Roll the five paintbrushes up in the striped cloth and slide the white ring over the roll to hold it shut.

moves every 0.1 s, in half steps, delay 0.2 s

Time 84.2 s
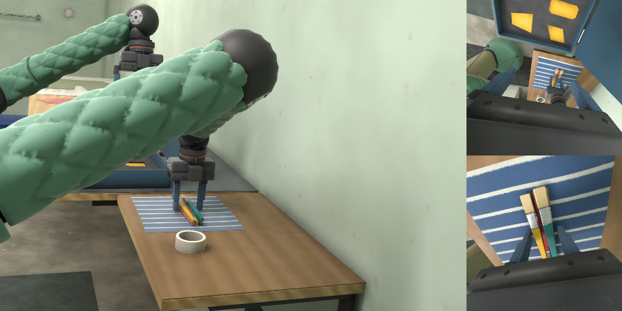C514 R481616566500600501594500535051e503516445 L442558604508598480595499532110e332564617

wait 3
R500496496 L504502491
R500488496 L509508483
R501478497 L516514471
R503472496502500499497 L521522461502502499495
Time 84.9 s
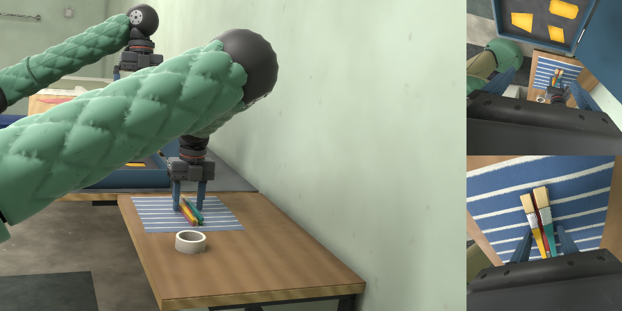C514 R481616566500600501594500535050e503516444 L442558603508598480595499532110e332564617

R510474490502500499509 L530530456504502500500
R518478483 L535536453505500502483
R530488476500502500497 L545544450509500504500e517508502
R541494470500502500496 L551550448515500506487
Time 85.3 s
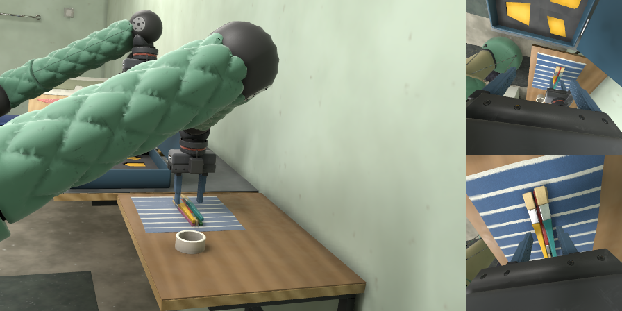C514 R482611565500600501594499535049e503513442 L446562596508598482595498532105e335565617

R547496465 L555556446516500505500
R544498464500502500497 L557560445516502505488
R542500469 L558560456514502504500
R538500479500502500497 L560558471511500503491
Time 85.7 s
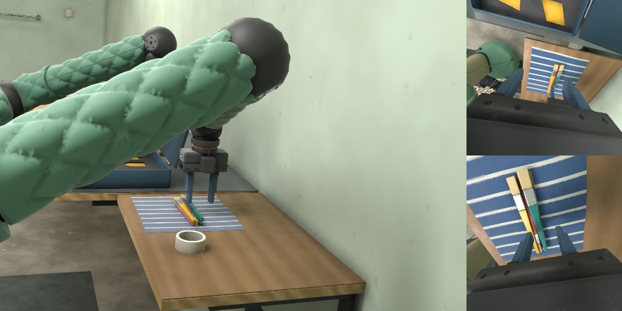C514 R490609560500600501594500534045e507512436 L457573586504600491595499532080e346566618

R534500490 L564558492508500502500
R530502497500500500497 L574558505505500502491e532522500
R531504501 L578558516e531522499
R531504506 L581554521499500498491e535526497
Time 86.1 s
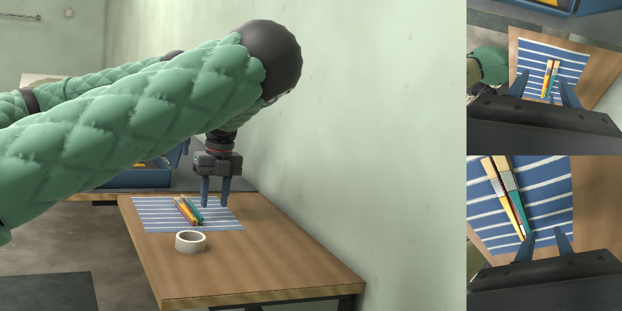C514 R498608556500600502594500533039e510512431 L470586580501600500595499531059e361569618

R529504507e486530553 L580556524e535530497
R528502505500500500497e486526553 L577554523501500497494
R524504502502500499496 L565550518502500499500
R519514501 L553550514
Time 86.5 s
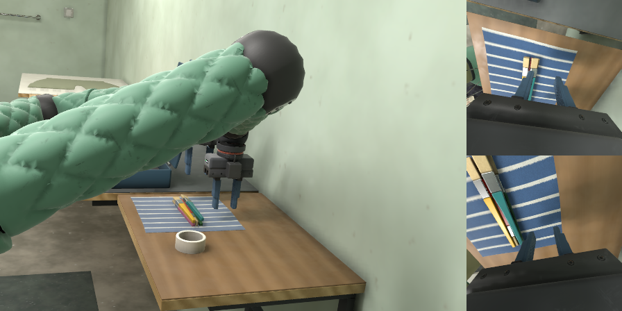C514 R504609557499600501594500533036e511515431 L485597584501600500595499531041e373572617

R512512500 L537540509
R504516500 L522534502
R501514497 L507522501
R498510497500500500505 L501514497499500498503
